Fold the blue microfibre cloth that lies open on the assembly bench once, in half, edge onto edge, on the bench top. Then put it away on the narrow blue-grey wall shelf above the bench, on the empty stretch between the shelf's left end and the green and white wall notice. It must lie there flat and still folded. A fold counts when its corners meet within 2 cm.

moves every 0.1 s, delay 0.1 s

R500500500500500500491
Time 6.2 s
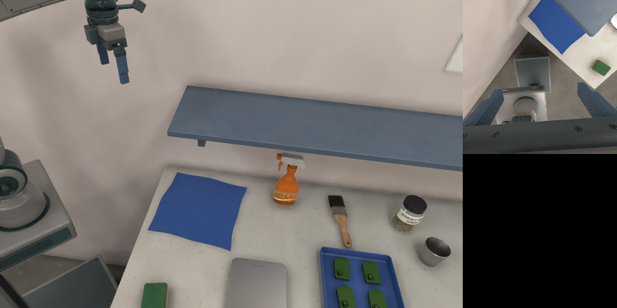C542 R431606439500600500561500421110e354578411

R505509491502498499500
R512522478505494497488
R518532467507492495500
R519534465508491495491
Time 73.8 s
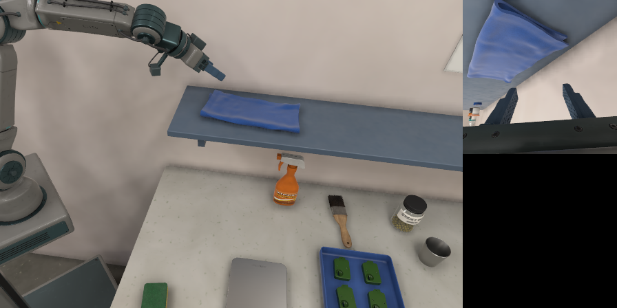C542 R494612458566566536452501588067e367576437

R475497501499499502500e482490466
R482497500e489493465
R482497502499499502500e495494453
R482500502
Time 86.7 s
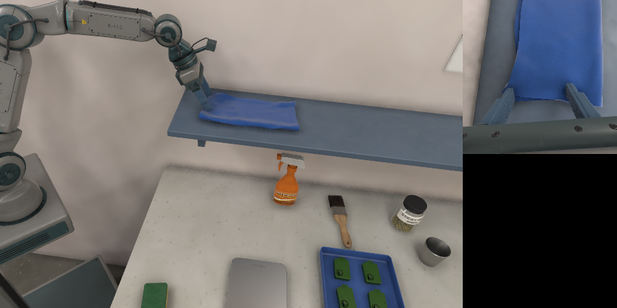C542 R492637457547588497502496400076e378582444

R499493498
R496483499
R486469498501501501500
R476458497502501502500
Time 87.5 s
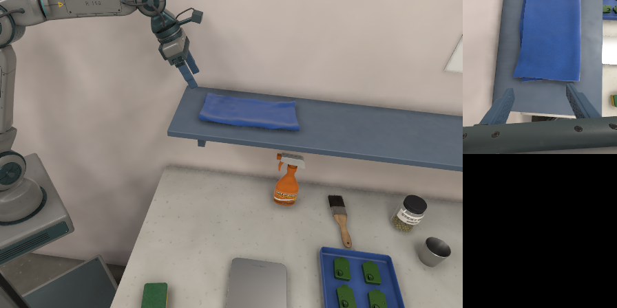C542 R480616456544590500501499400076e370576436

hold
hold
R504503501504506504500
R507505502508512507500
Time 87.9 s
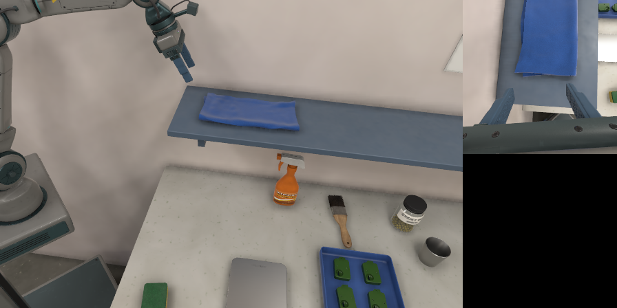C542 R478613455543590500501499400076e369576435

R510507503509514508500
R509507503509514508503
R508505502509515508500
R508506503509515509500
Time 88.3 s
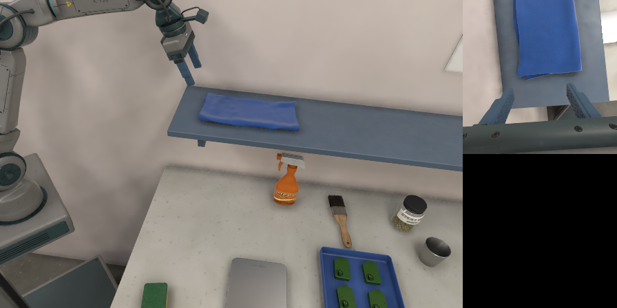C542 R482615456534594504482511402079e377580439

R509507504509515509500
R509506504510515508500
R508505504510515508500
R508505503509514508503
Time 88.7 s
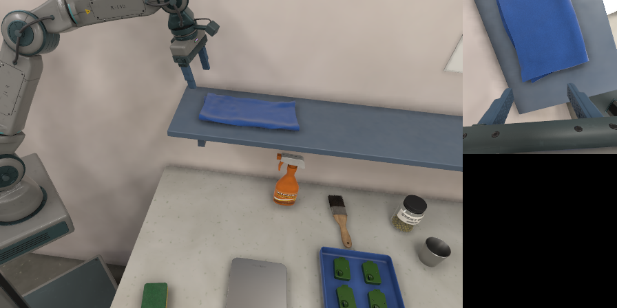C542 R485618458524597511459520411079e387585442

R509506503509514508500
R509506504509515508500
R509505504510515509500
R509505504510514509500
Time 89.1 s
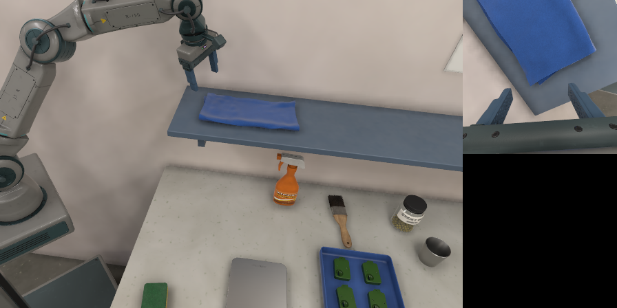C542 R489620459516597519439525425082e396589441

R509506503509514508500
R509505504509515508503
R509504505510515508500
R510505504510515508500
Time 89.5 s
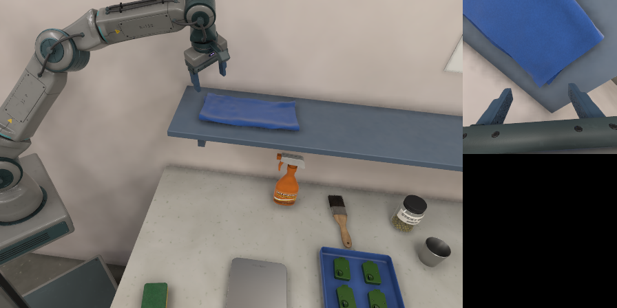C542 R493622461509595529422525443086e404594439

R510505503509515508500
R509504504509515508500
R509504504509514508500
R510505504510514508503
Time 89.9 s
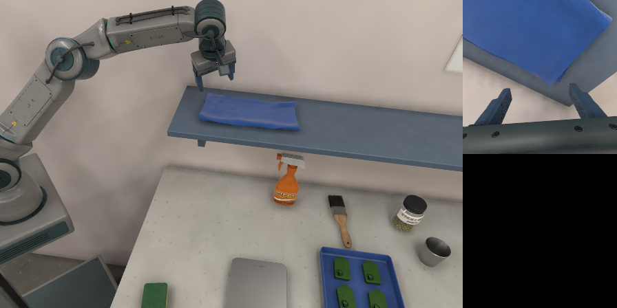C542 R497624462506591541409522465085e410598436

R511505504510515509500
R510504504509515509500
R510504504509515508500
R510504504509515508500e505504500
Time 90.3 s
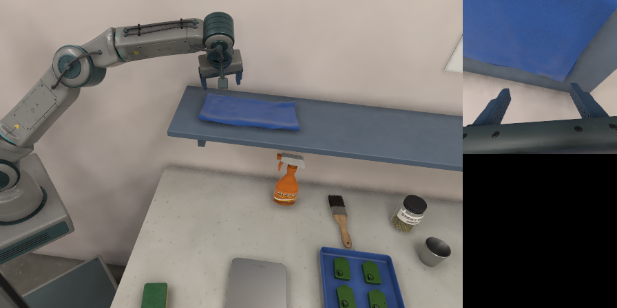C542 R501626464505586552402513488088e414601433

R510504503510515508500e505504500
R510504503509513507500
R507502502506509505500
hold
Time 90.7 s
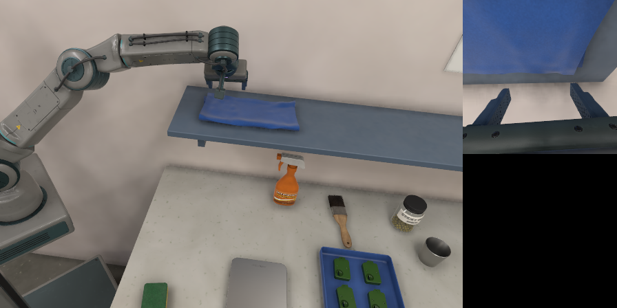C542 R505627465507579561400502509088e415602433

hold
hold
R500506503500500499504
R500518509499501499500
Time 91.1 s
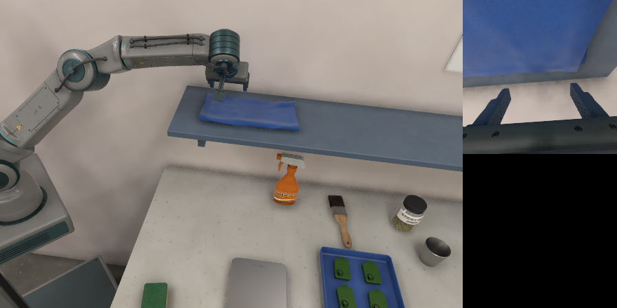C542 R506627466508577563401500513089e416602432

R499524511
R499521507
R500514501
R500508499
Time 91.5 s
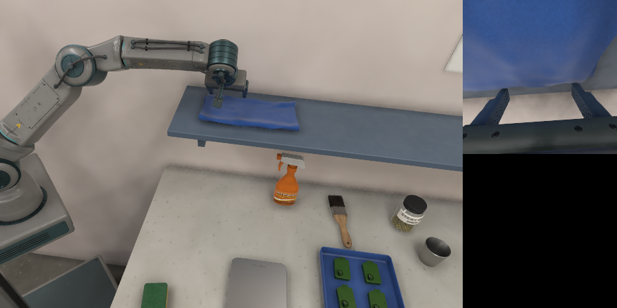C542 R506636469509578562401501513092e413601436

R500506500
hold
R501505500
R501504500
hold
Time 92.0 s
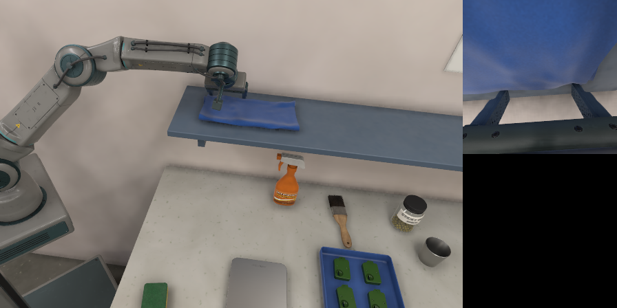C542 R506636469509577563401500514092e413601436

hold
R500504500499499500500
R499504499499498500505
R499504499499497500500
R498503498499496500510
R498503499499496500500
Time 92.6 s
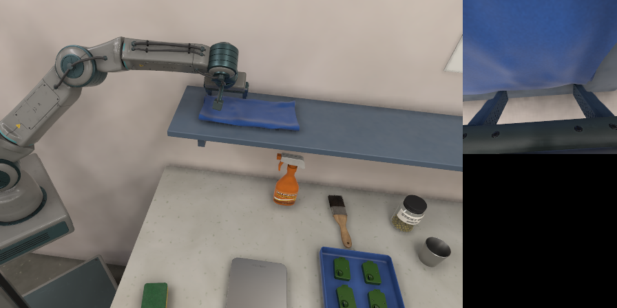C542 R505636469507578563401500512097e414602436

R498504499499496500500
hold
hold
R501503499
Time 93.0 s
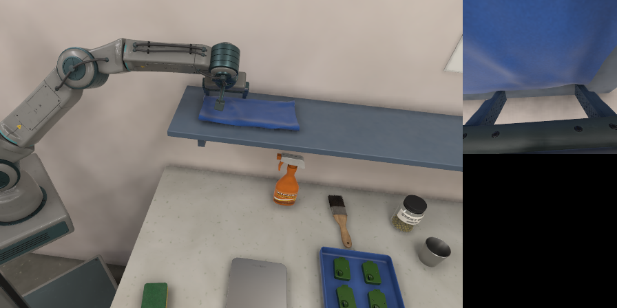C542 R504636468504578563400500507102e415602435

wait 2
R501498499
R499492499499500500496
R493482497
R485474494497501500496
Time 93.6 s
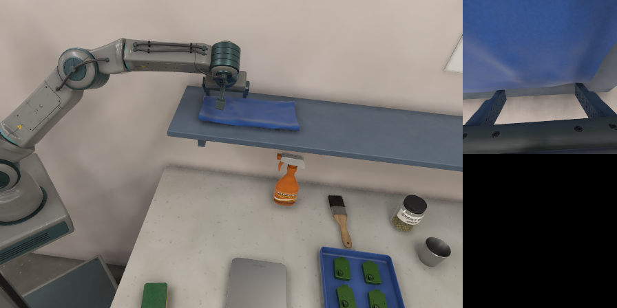C542 R504635468504578562400499507098e415603435

R479469492495503500500
R475467491495503500496
R474466491495503500500
R475467490495503500500
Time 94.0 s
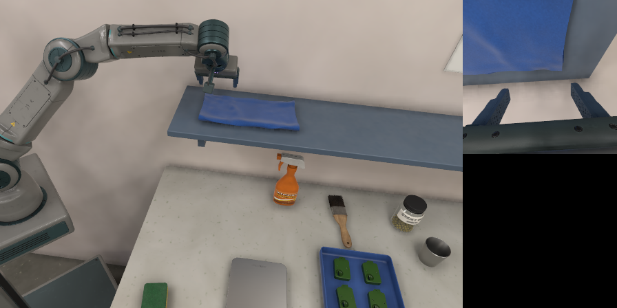C542 R496623465505581558400500510090e407595434

R484479494
hold
hold
hold
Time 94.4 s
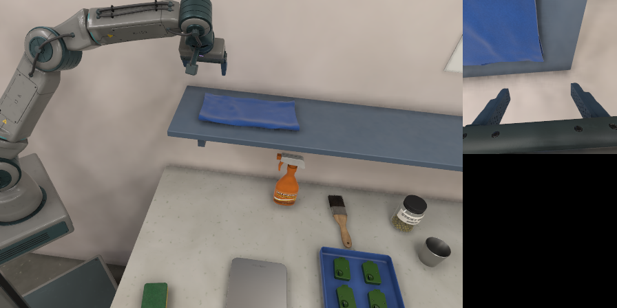C542 R489614463507584554401500513090e401590434

R500502500500507499500
R500505500500515499500
R499506499500519499500e471486510
R499506498501520499500
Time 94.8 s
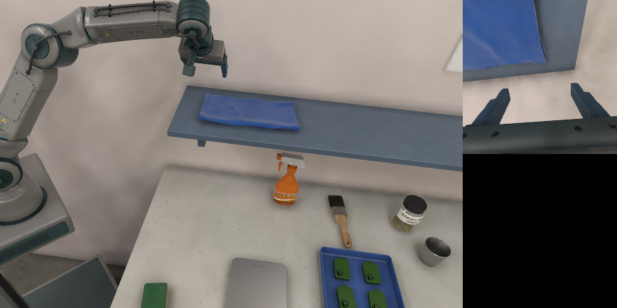C542 R490616463513584553402501522090e397588435

R500507498501520498500
R500507497501519498500
R499506497500519499500
R500507497500519499500
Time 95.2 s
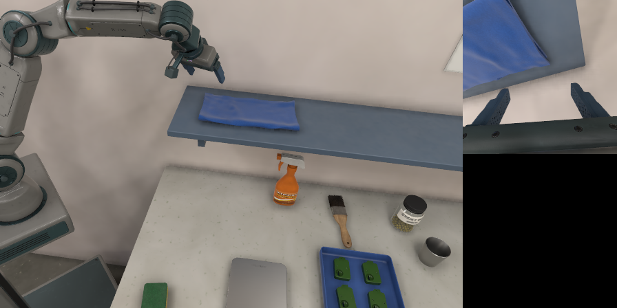C542 R490619462529583548413502549090e386582438

R500507498500519498500
R499506498501519498503
R498506497501519499500
R499507497501519499500
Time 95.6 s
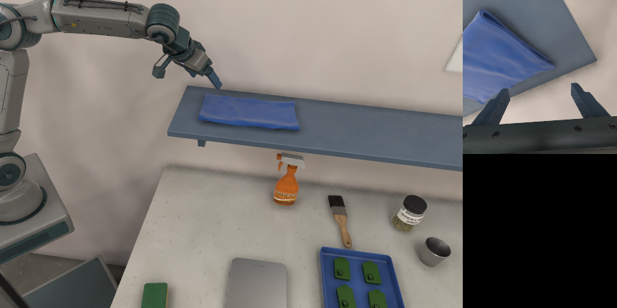C542 R489621461543582539429503571093e377579439

R499506497500520498500
R499506497500520498500
R498506497500519499500
R499507497501519499500e488507521
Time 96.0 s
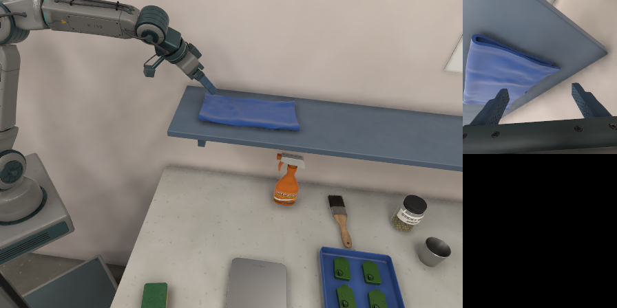C542 R489624460554580526452504588093e369578442

R499507497501519499500e489509525
R498506498500518499500e490510524
R498504498500511499500e494506516
Re497503507
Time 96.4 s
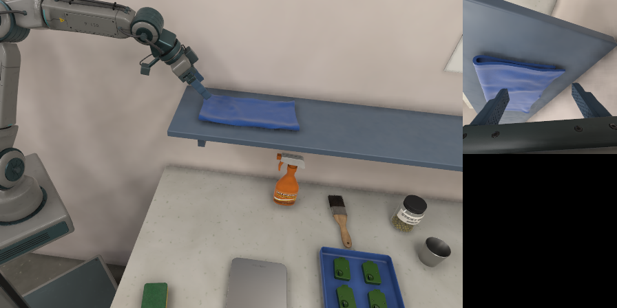C542 R488627459560579512477503597093e365581451

hold
hold
R502502501
R510511503499501500500
